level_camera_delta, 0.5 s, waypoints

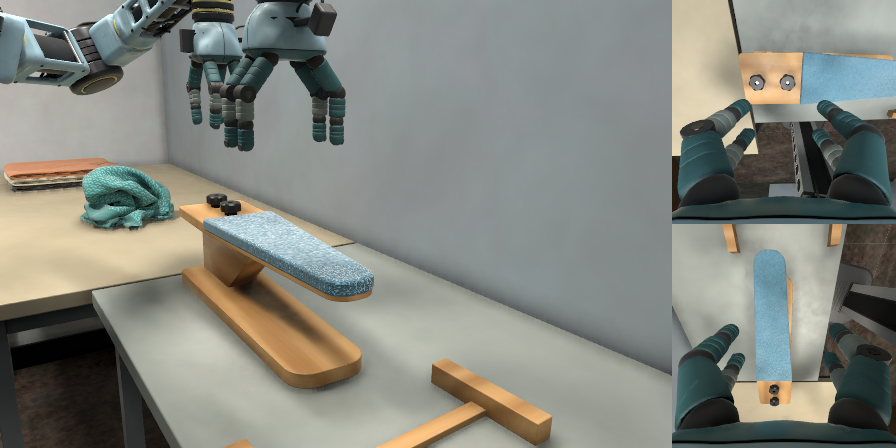R -55 54 602, 0 100 0, -84 0 -55, 94, tips 18 -55 131, 19 55 132, -19 55 132, -19 -55 131. L -178 51 830, 0 100 0, 51 0 -86, 69, tips 18 42 131, 19 -43 131, -19 -42 131, -19 42 131. Base. Camera 1115, 0 25 97, 100 -1 0

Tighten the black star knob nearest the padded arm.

done
